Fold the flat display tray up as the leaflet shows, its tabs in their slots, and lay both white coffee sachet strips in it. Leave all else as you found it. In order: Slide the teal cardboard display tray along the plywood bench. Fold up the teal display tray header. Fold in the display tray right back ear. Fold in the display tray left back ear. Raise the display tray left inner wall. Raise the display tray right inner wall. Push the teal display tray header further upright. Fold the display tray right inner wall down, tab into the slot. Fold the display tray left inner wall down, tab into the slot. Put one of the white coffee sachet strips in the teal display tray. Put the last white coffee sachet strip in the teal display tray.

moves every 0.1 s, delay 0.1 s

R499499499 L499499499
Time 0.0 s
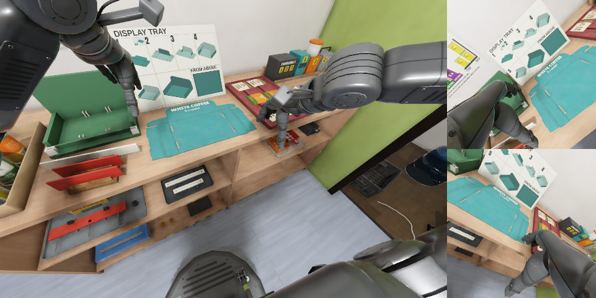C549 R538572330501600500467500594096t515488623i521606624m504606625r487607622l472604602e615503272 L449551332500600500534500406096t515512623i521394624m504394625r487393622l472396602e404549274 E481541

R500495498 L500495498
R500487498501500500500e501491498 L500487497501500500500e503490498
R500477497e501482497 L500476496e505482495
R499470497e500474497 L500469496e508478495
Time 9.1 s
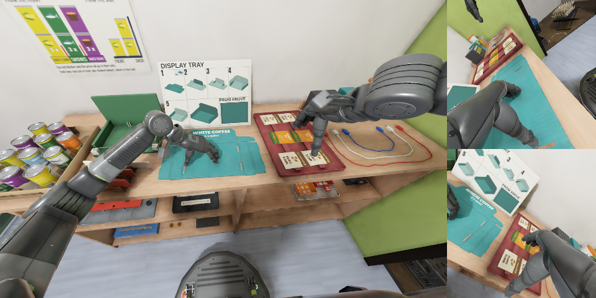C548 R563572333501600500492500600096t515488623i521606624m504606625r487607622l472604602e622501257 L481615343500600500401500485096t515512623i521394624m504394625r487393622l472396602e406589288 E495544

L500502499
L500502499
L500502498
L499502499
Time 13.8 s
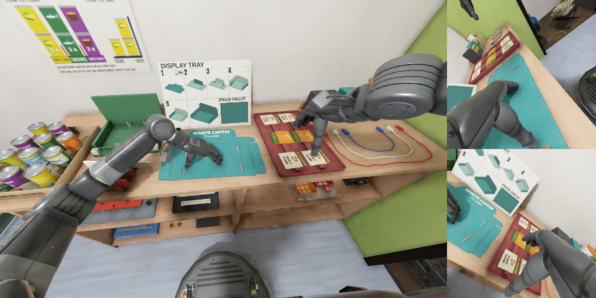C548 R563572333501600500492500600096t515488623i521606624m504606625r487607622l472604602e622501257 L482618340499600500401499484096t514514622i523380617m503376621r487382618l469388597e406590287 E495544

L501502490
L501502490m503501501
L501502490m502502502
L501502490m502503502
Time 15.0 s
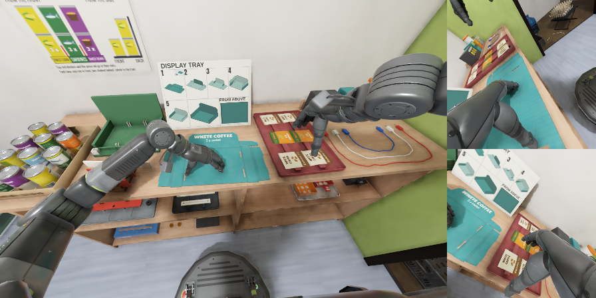C548 R563572333501600500492500600096t515488623i521606624m504606625r487607622l472604602e622501257 L484618333498600500401498485096t513514622i523380617m502376620r487382618l469388597e404592285 E495544

Lm503504502
hold
Lm503501502
Lm504502502
L499503497m504503503
L499505497m505503503
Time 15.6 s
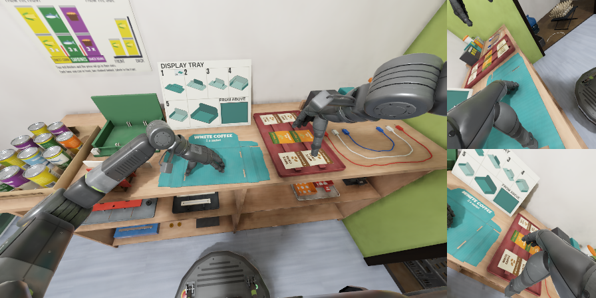C548 R563572333501600500492500600096t515488623i521606624m504606625r487607622l472604602e622501257 L484618333499600500401499484096t514514622i523380617m504376621r487382618l469388597e404592285 E495544

L499506498m504504503
Lm504505502
hold
L500507497
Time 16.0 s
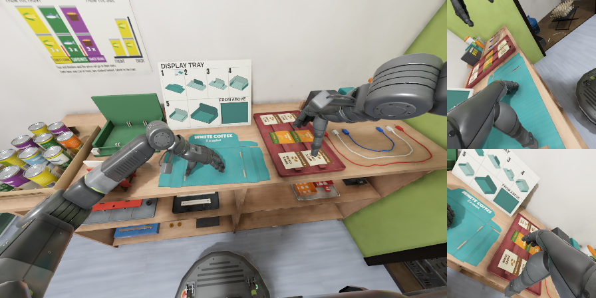C548 R564572333501600500492500600096t515488623i521606624m504606625r487607622l472604602e622501257 L485618333500600501401500484096t514515622i523380617m505376622r487382618l469388597e404592284 E495544

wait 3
Rm500499500 Lm498501499
Ri498500500m500485500r500492501l500499501 Lm497501499
Ri496500500m500453485r500462496l502480507 Lm496502499
Ri495500500m501445465r502437471l505448498 Lm498502501
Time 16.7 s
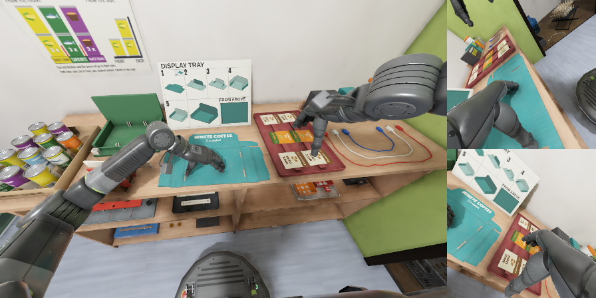C548 R563572333501600500492500600096t515488623i520606624m504597625r487602622l472603603e622501257 L485618333499600500401499484096t513515622i523380617m503376620r487382618l469388597e404592285 E495544

Rm502457453r502446450l507437471 Lm499503502
Ri498500500m502482464r502473451l505458452 Lm501505504
Rr501495472
Rm501499494l500500482 L498506499
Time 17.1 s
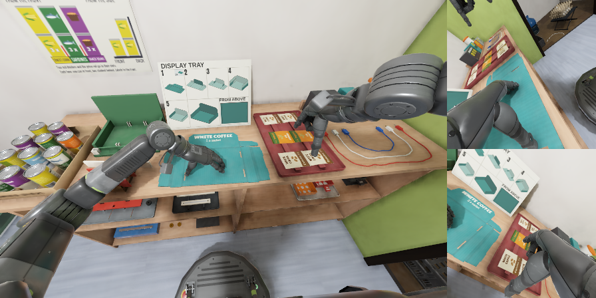C547 R563572333501600500492500600072t515488623i516605624m506544576r490540569l478538565e622501258 L485618333500600501401500485096t513515622i523380617m503376621r487382618l469388597e404592285 E495544

hold
Rr500500499l501500498
R503498502500501500500
R508497504501503501500
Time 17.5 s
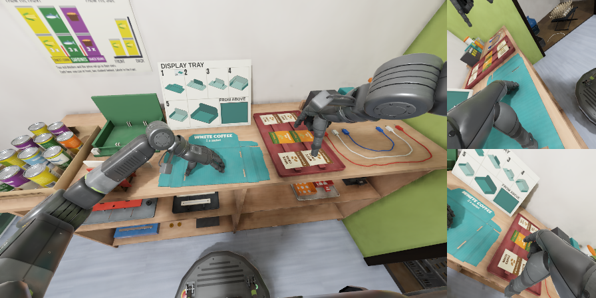C547 R564572334500600500493500600072t515488623i516605624m507544574r490540567l479539560e622501257 L484618333500600501401500485096t513515622i523380617m503376622r487382618l469388597e403592285 E495544

R515495506502505502500
R521494508503507503500
R527493510504509504500
R532495511504510505500
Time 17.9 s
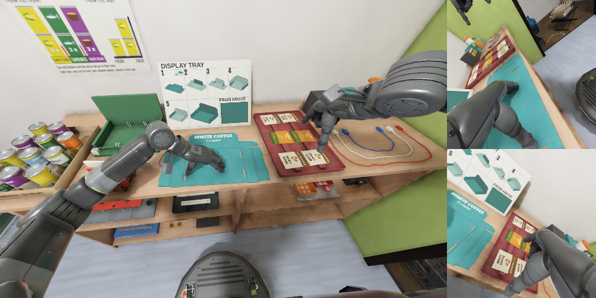C547 R573570337496600504503496600072t515488623i516605624m507544574r490540567l479539560e626506253 L485618333500600501401500485096t513515622i523380617m503376622r487382618l469388597e403592285 E495544

R537497511504511506500e521533485
R539501511503512507500e522539486
R540506512503513508500e520544489 L499507499
R537511512502513509500e518548492
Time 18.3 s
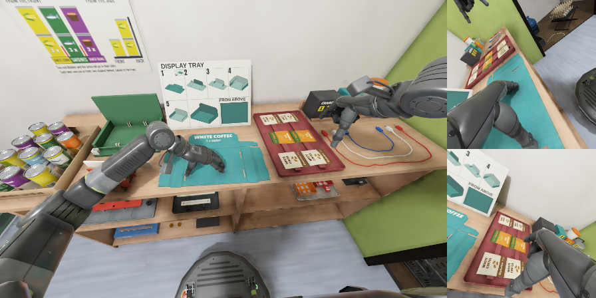C547 R586571341488599510517493598072t515488623i516605624m507544574r490540567l479539560e634521248 L485618333500600501401500485096t513515622i523380617m503376622r487382618l469388597e403592285 E495544

R533517513501512509500e515553498
R526524514499510510500e512556503
R517531516498508510500e507557510
R505535519497506509500e503559518
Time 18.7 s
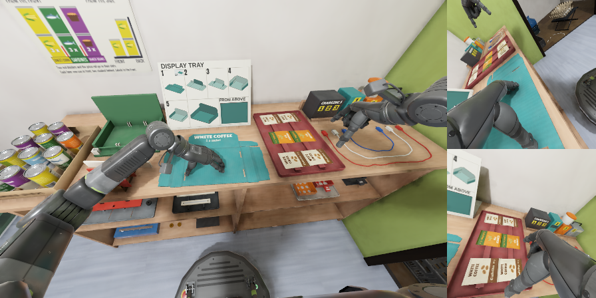C547 R597581347474596512533497595072t515488623i516605624m507544574r490540567l479539560e639542248 L484618333500600501401500485096t513516622i523380617m503377622r487382618l469388597e403592285 E495544

R492537522496503508500e496560527
R479537526495500508500e489558536 Lm502500500
R467535528495498506500e483550542 Lm503500500
R455531530495495504500e477543548 L498507498m503500500
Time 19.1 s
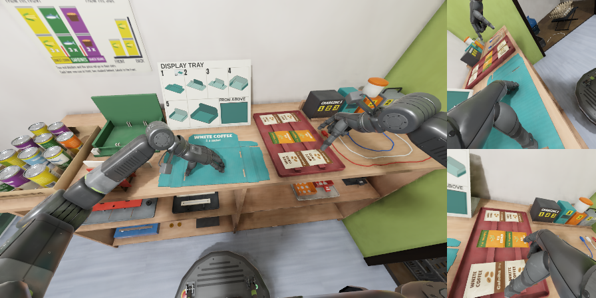C547 R588595357465593505532507594072t515488623i516605624m507544574r490540567l479539560e636564261 L484618333500600501401500484096t513516622i523380617m504376621r487382618l469388597e403592285 E495544

R445524530495493501500e471534553 Lm503501501
R438517528496491499500e466526554
R433511526497489496500e463517554 Lm503502502
R432505523499488494500e461508552
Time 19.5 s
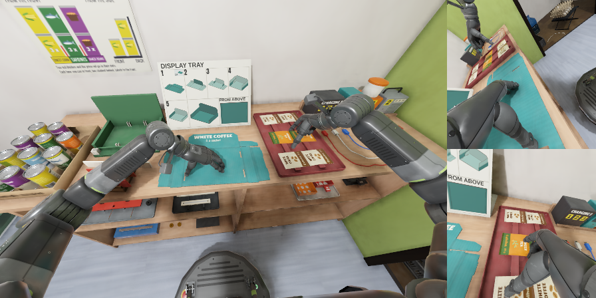C548 R567602366465594496522512597072t515488623i516605624m507544574r490540567l479539560e623575282 L484618333499600501401499484096t514515622i523380617m505375621r487382618l469388597e403592284 E495544

R432498520500488492500e459501550
R434492517502489491500e457494547
R438489513503490489500e458489542
R444487510504490489500e461485536
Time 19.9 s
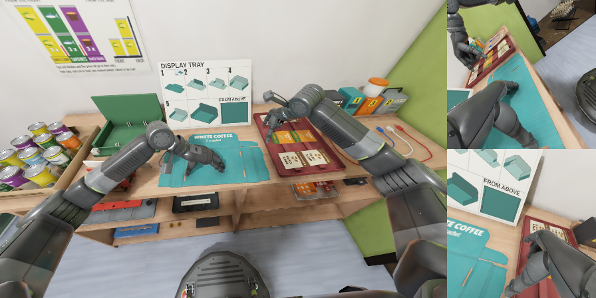C548 R542600373478597493507509599072t515488623i516605624m507544574r490540567l479539560e607574300 L484618333500600501401500484096t514515622i523380617m505375622r487382618l469388597e403592284 E495544

R451486507504491489500e464483530
R458485505504492490500e467483525
R465485503504494490500e470484520
R472487502504495491500e475486515 L500506497
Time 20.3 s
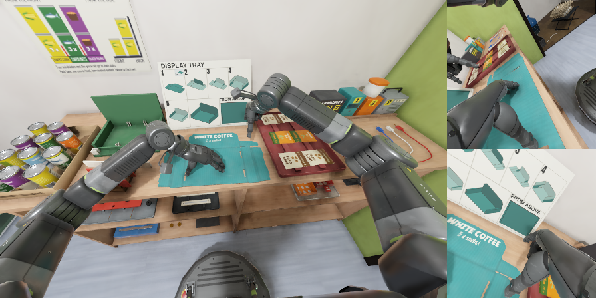C548 R526595376493600496497504600072t515488623i516605624m507544574r490540567l479539560e594567310 L484618333500600501401500484096t514515622i523380617m505375622r487382618l469388597e404592284 E495544

R478489501504496493500e481488511
R485492501503498496500e487491507
R492495500502499498500 L500507497
hold
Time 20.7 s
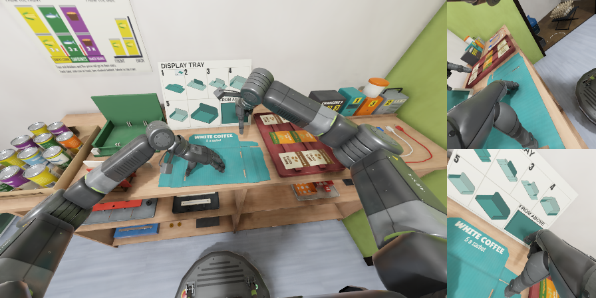C548 R520592377501600500494500600072t515488623i516605624m507544574r490540567l479539560e588563314 L485618333500600501401500484096t514515622i523380617m505375622r487382618l469388597e404592284 E495544

hold
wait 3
R501498499
hold
hold
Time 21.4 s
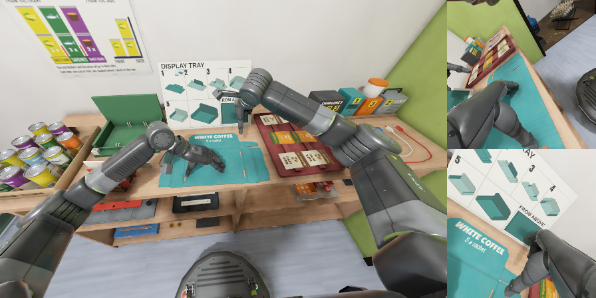C548 R520592377500600500494500600072t515488623i516605624m507544574r490540567l479539560e588564314 L485618333500600501401500484096t514515622i523380617m505375622r487382618l469388597e404592284 E495544

hold
R499503501t500503501i500497501
R498507502t500509501i500492501
R497510503t500511501i500489501
R497509503t500512501i500488500
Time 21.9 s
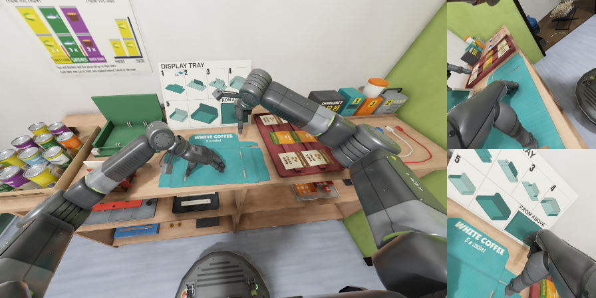C547 R519594377500600500494500600063t515494624i516599625m507544574r490540567l479539560e588565314 L485618333500600501401500484096t514515622i523380617m505375622r487382618l469388597e404592284 E495544

R497509503t500509497i500487491
R497509503t500511491i500487485
R497509504t500512484i500489484
R497509504t501510485i501490490
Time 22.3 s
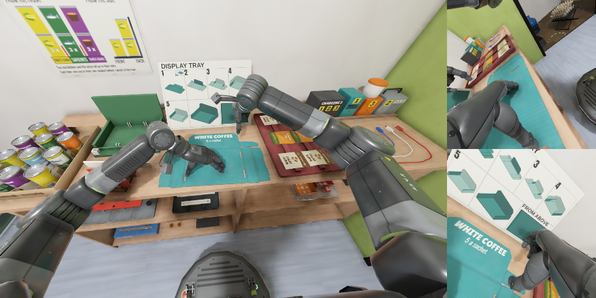C548 R518598379500600500494500600039t515508619i516581614m507544574r490540567l479539560e586566314 L485618333500600501401500484096t514515622i523380617m505375622r487382618l469388597e404592284 E495544

R497509504t501510490i501496496
R497509504t500504496i500497499
R497509504t500503499i500498500
R497509504i500499500
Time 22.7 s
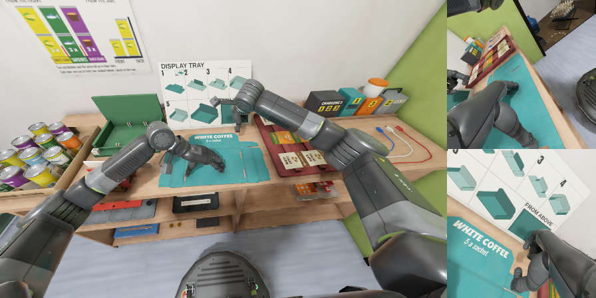C548 R516602381500600500494500600025t516519607i516574607m507544574r490540567l479539560e584568314 L485618333500600501401500484096t514515622i523380617m505375622r487382618l469388597e404592284 E495544

R497509503t500505499i501495499m500500498r500501498l500501498
R498508503500500500500t500501500i500499500m499500500r500500499l500500499
R498509503t501504499i501495499m500500499r500500498l500500499 L500506497
R497509504t500499500i499501501m500500501r500500501l500500501
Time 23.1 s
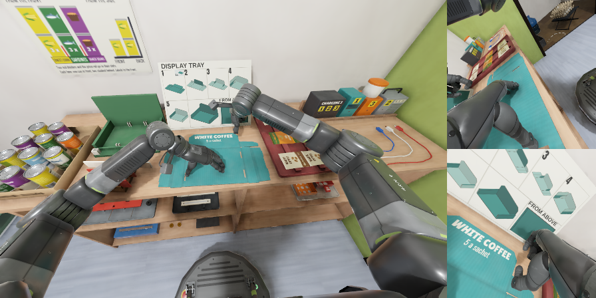C548 R516605382501600500494500600021t516521606i517571607m506544574r490540565l479539559e583570314 L485618333500600501401500484096t514515622i523380617m505375622r487382618l469388597e404592284 E495544

R497509504t501500500i500501501
R497508503t500499500
R498508503i500501500
R497508503
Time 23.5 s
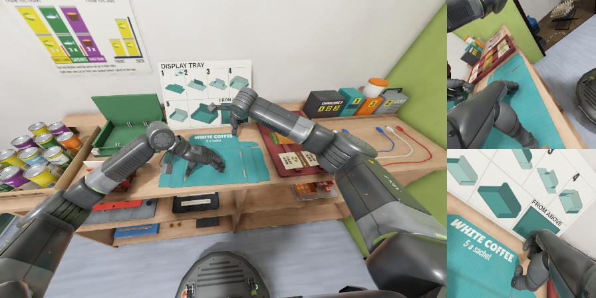C548 R514610384501600499494501600021t517521606i517572608m506544574r490540566l478539560e581571314 L485618333499600501401500484096t514515622i523380617m505375622r487382618l469388597e404592284 E495544

R497508504
R497509504
R497510504
R498509503
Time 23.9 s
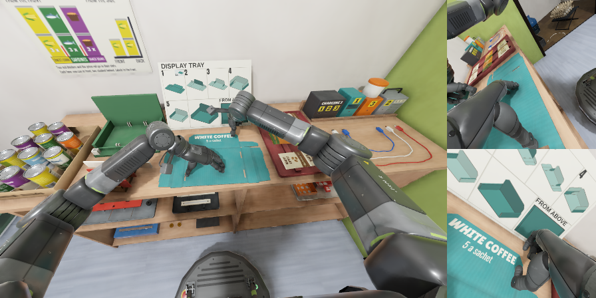C548 R513613386501600500494500600022t517521606i517572608m506544574r490540566l478539560e579573315 L485618333499600501401500484096t514515622i523380617m505375622r487382618l469388597e404592284 E495544

R499506502
hold
hold
hold
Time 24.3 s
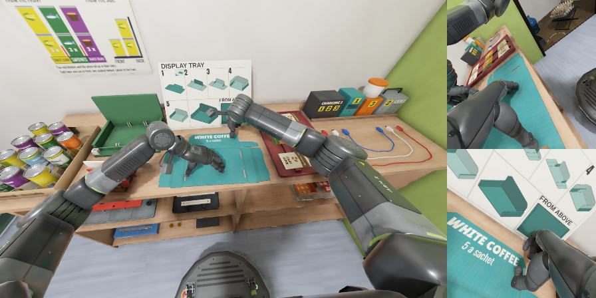C548 R513615387501600500494500600022t517521606i517572608m506544574r490540566l478539560e578574315 L485618333499600501401500484096t514515622i523380617m505375622r487382618l469388597e404592284 E495544

R500501501498500500500
R499504502495500500500
R499506503494500499500
R500506503494500499500
R500508502495500500500e493497503
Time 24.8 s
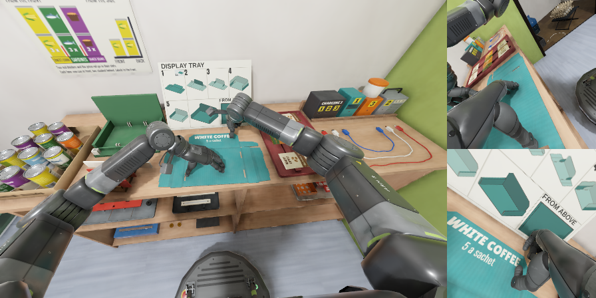C548 R512617387501600494494506600022t517521606i517572608m506544574r490540566l478539560e574573316 L485618333499600501401500484096t514515622i523380617m505375622r487382618l469388597e404592284 E495544

R501510502497500500500
hold
R500502500
hold
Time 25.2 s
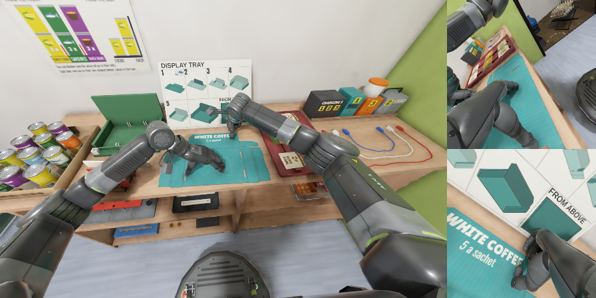C548 R512620388501599490494510599022t517521606i517572608m506544574r490540566l478539560e573573316 L485618333499600501401500484096t514515622i523380617m505375622r487382618l469388597e404592284 E495544

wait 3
R501500499
hold
R501501499
hold
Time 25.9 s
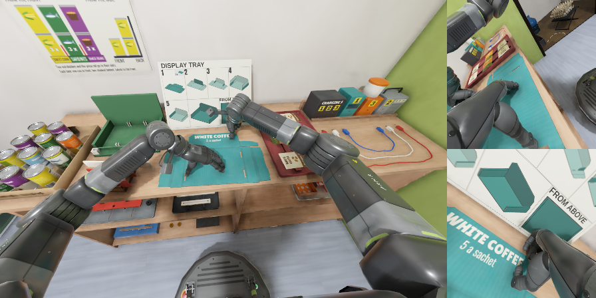C548 R512621388501599490494510599022t517521606i517572608m506544574r490540566l478539560e573573316 L485618333499600501401500484096t514515622i523380617m505375622r487382618l469388597e404592284 E495544

R501501499
hold
R501501499
hold
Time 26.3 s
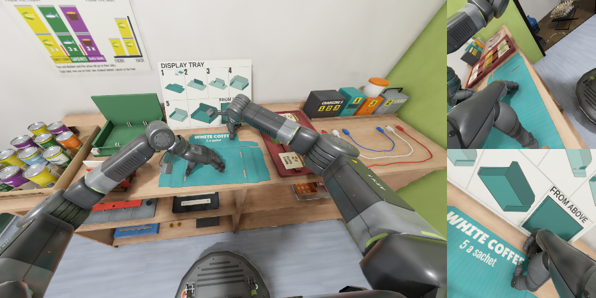C548 R512621388501599490494510599022t517521606i517572608m506544574r490540566l478539560e573573316 L485618333499600501401500484096t514515622i523380617m505375622r487382618l469388597e404592284 E495544

hold
R501500499
R501501499
hold
